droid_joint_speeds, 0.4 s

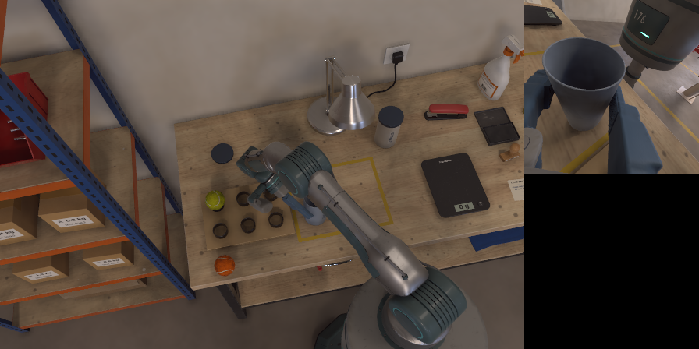R joints -30 74 72 -12 93 -8, 436 178 93, -63 -60 -50, -70 72 1, 79. Torso joints 405. Camera -148 304 1531, 46 0 -89, -17 -98 -9

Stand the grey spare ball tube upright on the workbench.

[0.00, 0.00, 0.00, 0.00, 0.00, 0.00, 0.00, 0.000]
